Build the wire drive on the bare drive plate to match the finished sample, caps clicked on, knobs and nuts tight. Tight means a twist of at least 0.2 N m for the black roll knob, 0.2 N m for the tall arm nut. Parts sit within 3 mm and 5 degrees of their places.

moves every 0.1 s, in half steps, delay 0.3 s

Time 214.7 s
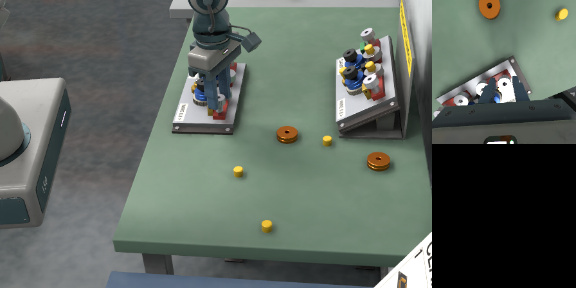C537 R492687525502600500478501403033e434561519

R500500500499374502500
R500500500498374499500
R498498499498376499500e510498470
R498500499498376499500
R500500500500376500500
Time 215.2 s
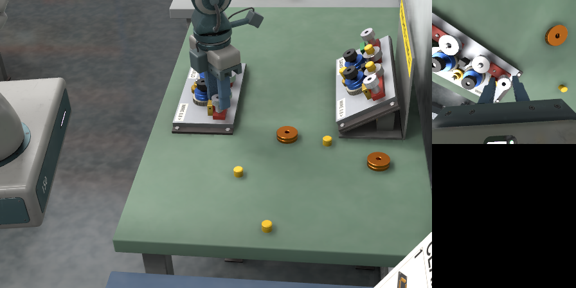C537 R492687525501600501570499429033e438559508

R500500500500376500500
R500500500498376499500
R498500499498374499500
R500500500500374500500
R500500500500376500500e512508464
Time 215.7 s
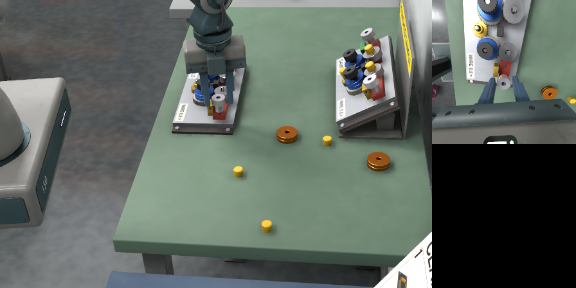C537 R492686525502600501595498530033e441560499

R500500500498376499500
R499500502498384499500
R500500500500424500500
hold
R500500500500494500500
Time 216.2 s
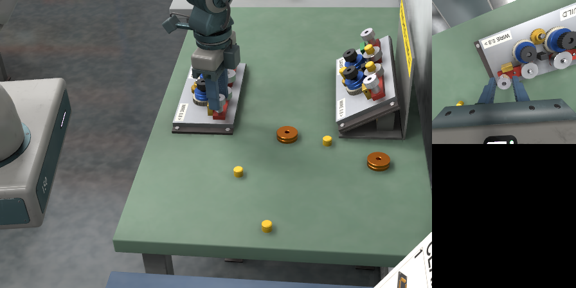C537 R492686525502600500516500599033e444562490

R499500502500500500500
R500500500500508500481
R498500499500550500500
R500500500502596501500
R500500500502620501500
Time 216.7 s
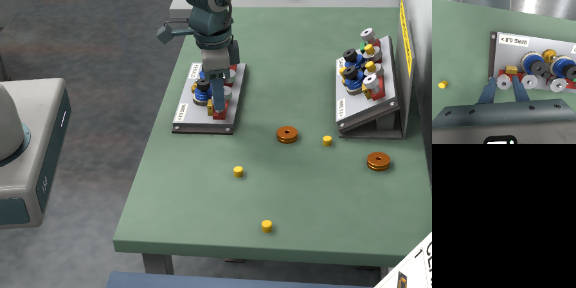C537 R492687525502600500493500600031e445562489

R500500500502626501500
R500498500500626500500
R500498500500626500500
R500498500502624501500e485494543
R500498500502624501500
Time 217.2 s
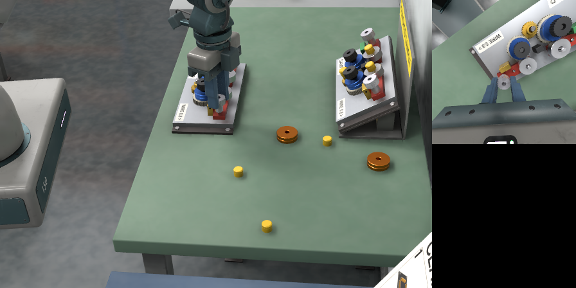C537 R492687525502600500580498561024e442560497

R500498500500626500500
R500498500500626500500
R500498500502626501500
R500498500502624501500
R500498500502624501500
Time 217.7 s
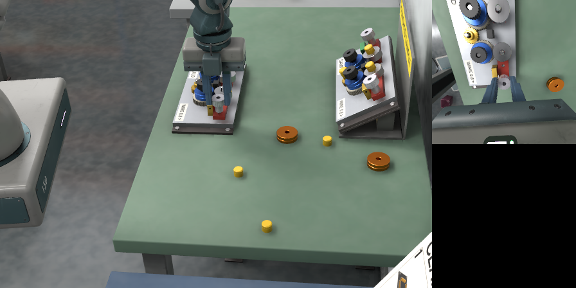C537 R492687525502600500594499466024e438559508

R500498500502624501500
R500498500502626501500
R500498500502626501500
R502498501503626499500
R502498501503624499500e482510545
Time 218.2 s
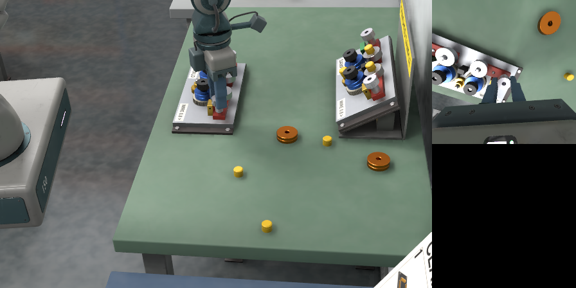C537 R492687525501600500512500401024e435560517

R502498501503624499500
R503498499502624501500
R503498499502626501500
R503498499501626498500
R503498499501626498500
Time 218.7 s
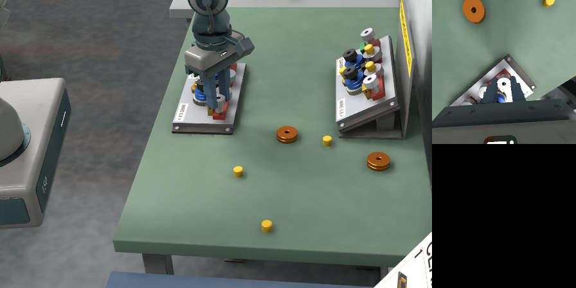C537 R492687525501600500417501445024e431563528

R503498499500624500500
R503498499500624500500
R503498499501616498500
R503498499501576498500
R503498499501532498500
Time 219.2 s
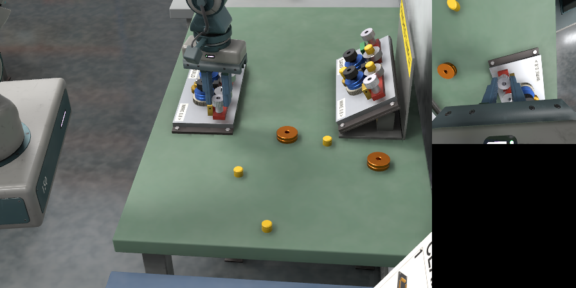C537 R492687525501600500419501559024e428568539

hold
hold
R500500500500500500500
hold
hold
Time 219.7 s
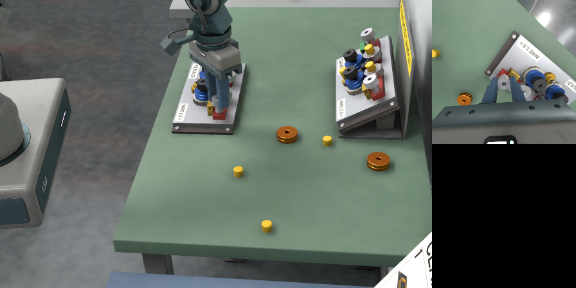C537 R491687525501600500445501583024e427570543

hold
R501498498500448500510
R503498499500398500509
R501498498498374499500
R500500500498374499500
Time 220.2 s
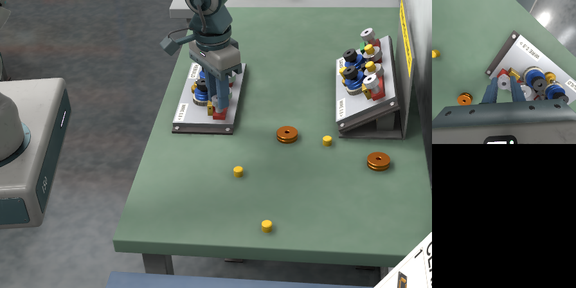C537 R492687525502600500436501577035e427569541

R497500501498374499500
R500500500500376500500
R499500497500376500500
R500500500498376499500
R498500499498374499500e511490466
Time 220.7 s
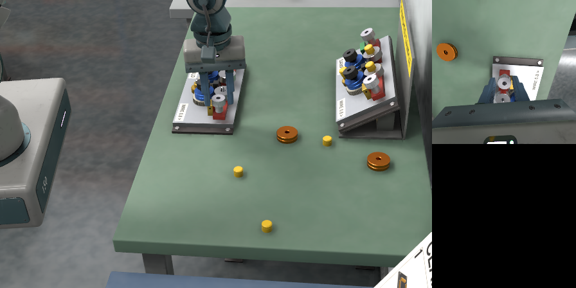C537 R492687525502600500403502476033e431563529

R500498500498374499500
R498500499497376501500
R500500500497376501500
R500500500500376500500
R500500500500374500500
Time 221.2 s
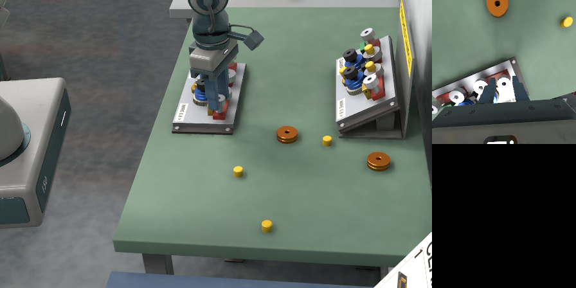C537 R492687525502600500478501403033e434561519

R498500499500374500500
R500500500498376499500
R500500500498376499500
R500500500498376499500
R500500500500374500500
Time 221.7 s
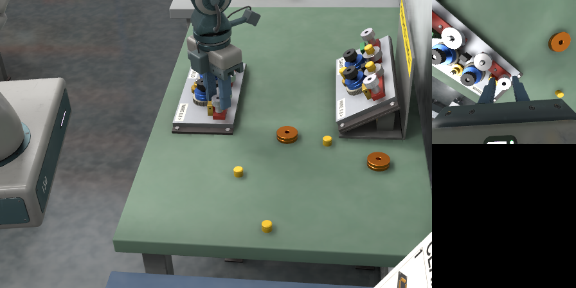C537 R492687525502600501577499437033e438559508

R500500500500374500500
R500500500498376499500e511504468
R498500499498376499500
R498500499498376499500
R501500498500376500500
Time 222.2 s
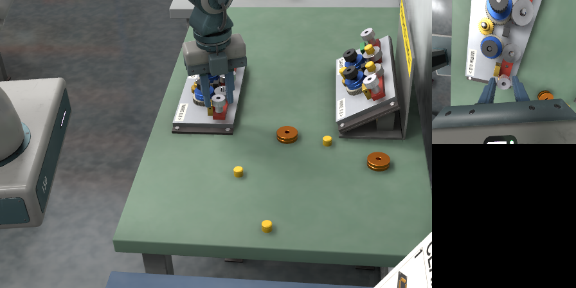C537 R492687525502600501591498541033e441560499

R500500500500374500500
R500500500500382500500
R498500499500424500500e507506481
R500500500500470500500
hold
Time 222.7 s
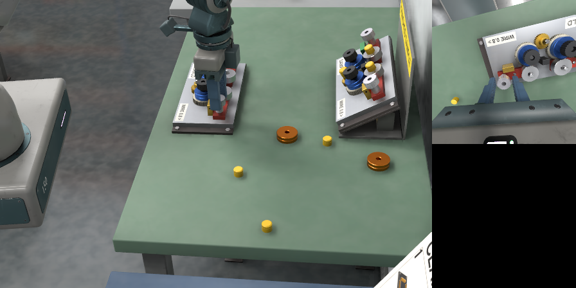C537 R492687525502600501506499600033e445562488

hold
R501500498500550500481
R500500500500600500500
R499500502500624500500
R500500500502626501500
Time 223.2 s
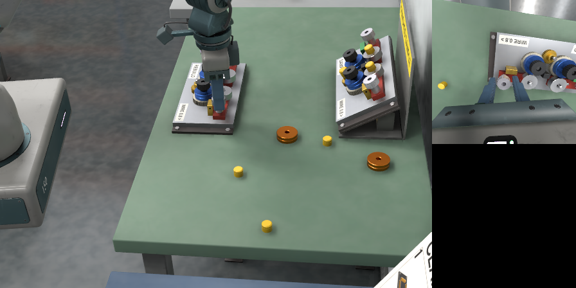C537 R492687525502600501504499600032e445562489

R500500500502626501500
R500498500500626500500
R500498500500626500500
R500498500500626500500
R500498500502624501500
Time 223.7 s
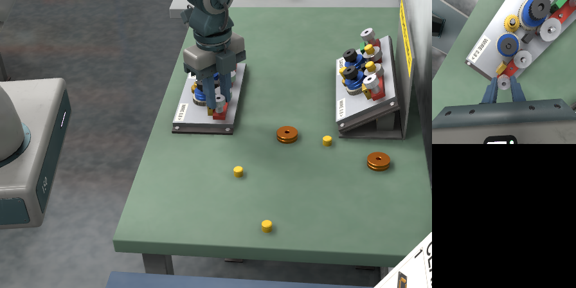C537 R492687525502600500591498542024e441560499

R500498500502624501500
R500498500502626501500
R500498500500626500500e485500543
R500498500502624501500
R500498500502624501500
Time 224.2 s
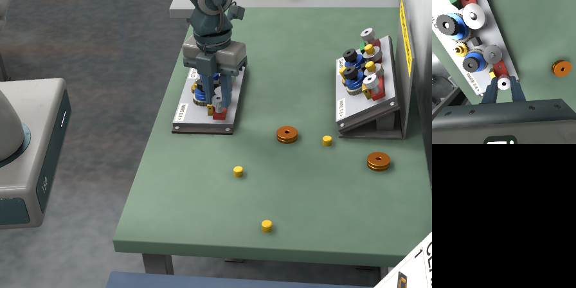C537 R492687525502600500570499429024e438560508

R500498500502626501500
R500498500502626501500
R500498500503624499500
R500498500503624499500e484510545
R500498500503626499500
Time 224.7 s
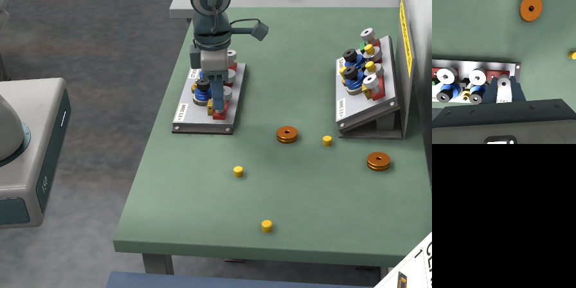C537 R492687525501600500478500402024e435561518

R502498501500626500500
R502498501502624501500
R503498499503624499500
R503498499501626498500
R503498499500626500500
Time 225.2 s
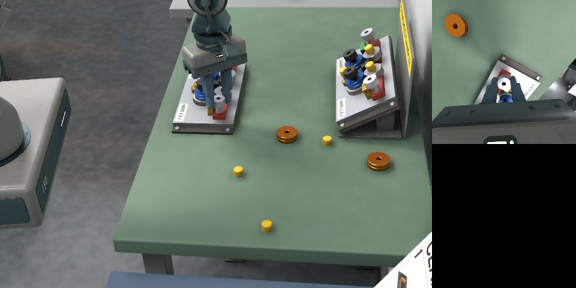C537 R492687525501600501401501486024e431564530

R503498499500624500500
R503498499503616499500
R503498499501576498500
R503498499500532500500
hold
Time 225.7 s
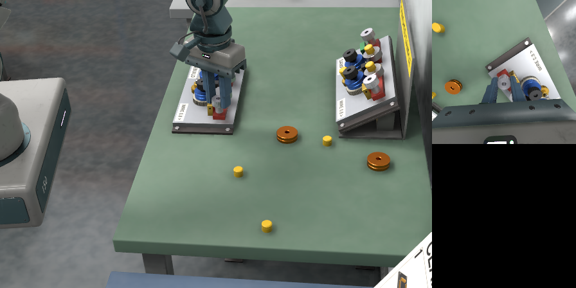C537 R491687525501600501433500574024e428569541

hold
R500500500500500500500
hold
hold
hold
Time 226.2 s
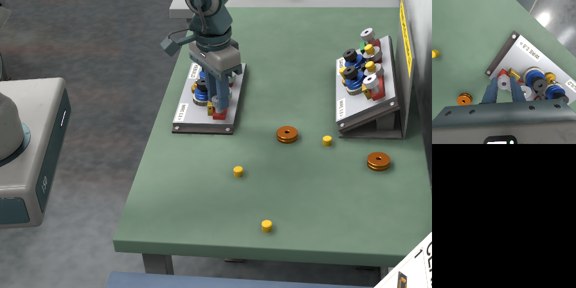C537 R491687525501600500445500584024e427570542

R503498499500448500510
R503498499498398499509
R501498498498374499500
R498500499498374499500
R500500500500374500500
R500500500500376500500
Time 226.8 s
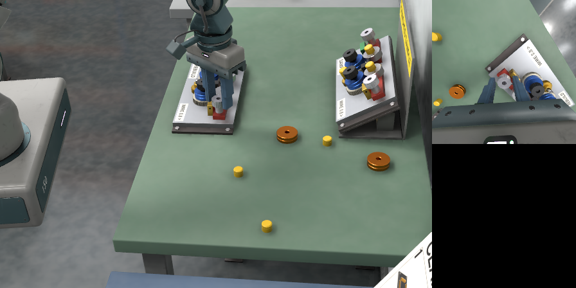C537 R492687525501600500414501551033e429567536

R500500500500376500500
R498500499498374499500
R498500499498374499500
R500498500498376499500e510490465
R500500500500376500500
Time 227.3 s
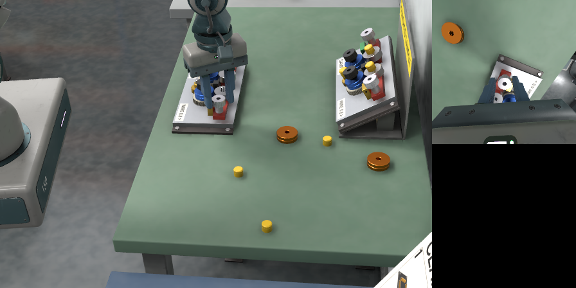C537 R492687525502600500422501437033e433562524

R500500500500376500500
R501500498498376499500
R498498499498374499500
R497500501498374499500
R500500500500376500500
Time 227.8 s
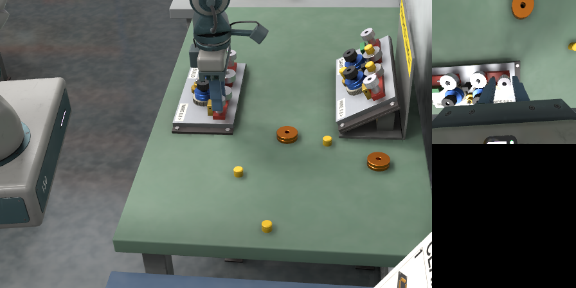C537 R492687525502600501510501401033e436560514

R501500498497376501500
R500500500498376499500
R499500502498374499500e513502468
R498500499500374500500
R500500500500376500500
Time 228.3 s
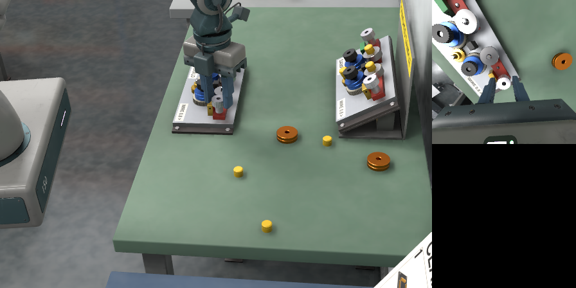C537 R492687525502600500594498465033e440560504

R500502500500376500500
R500500500498376499500
R500500500498374499500e511508466
R500500500498374499500
R498500499500384500500
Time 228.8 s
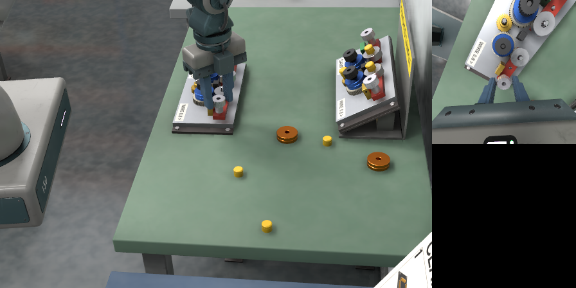C537 R492687525502600501565498576033e443561494

R499500497500426500500
R501500498500470500500
hold
hold
R500500500502550501481
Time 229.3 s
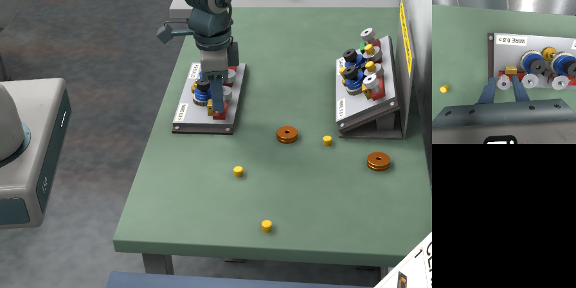C537 R492687525502600500493500600033e446563487

R500500500502600501500
R499498502500624500500
R500498500500626500500
R500498500500626500500
R500498500502626501500
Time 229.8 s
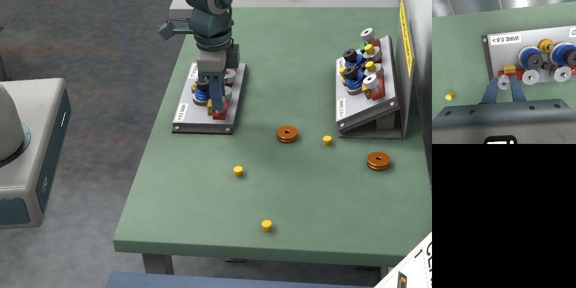C537 R492687525502600501536499593025e444561492

R500498500502624501500e485494543
R500498500500624500500
R500498500500624500500
R500498500500626500500
R500498500502626501500
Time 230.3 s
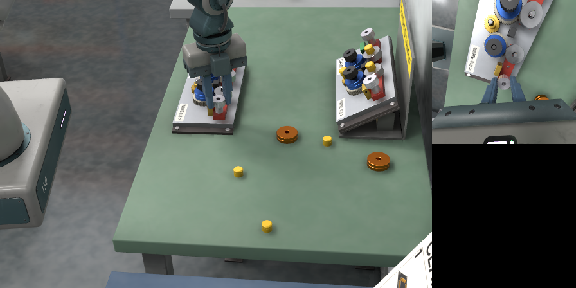C537 R492687525502600501600498499025e440560503

R500498500502624501500
R500498500502624501500
R500498500500626500500
R500498500500626500500
R502498501502624501500
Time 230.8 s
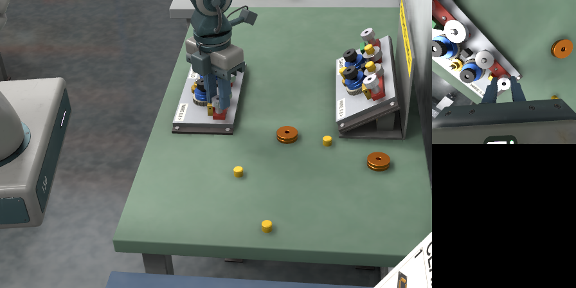C537 R492687525502600501553500415025e437560512

R502498501502624501500
R502498501503626499500e484510545
R502498501501626498500
R502498501501624498500
R502498501503624499500
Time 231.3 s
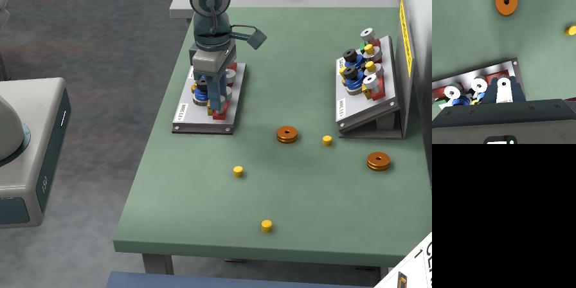C537 R492688525501600500448501415024e434562522

R502498501503626499500
R503498499502626501500
R503498499500624500500
R503498499500624500500
R503498499501618498500
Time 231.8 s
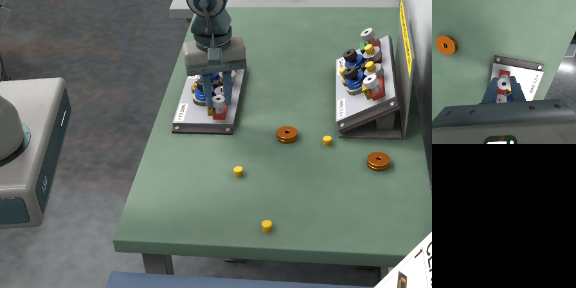C537 R492688525501600501402501520024e430566534

R503498499501576498500
R503498499501530498500
hold
R503498499500500500500
hold
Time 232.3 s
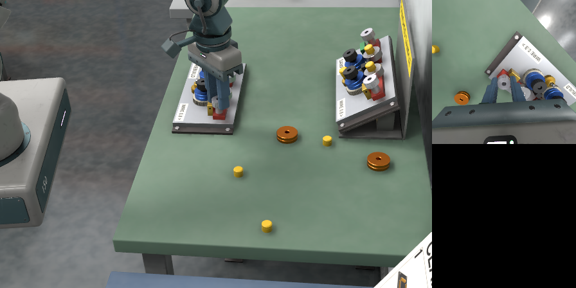C537 R491688525501600500444500583024e427570542

hold
R500500500500500500500
hold
hold
hold
R500500500500500500500
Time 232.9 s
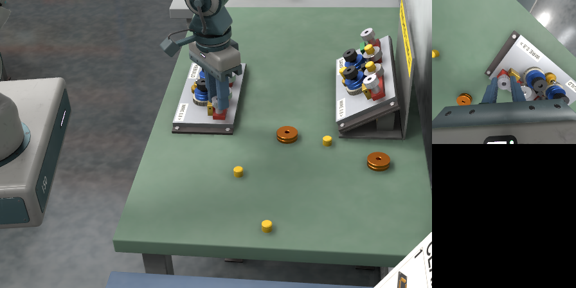C537 R491688525501600500445500584024e427570542

hold
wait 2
R500500500500490500510
R502498501500446500509
R501498498498402499500
R501500498498378499500
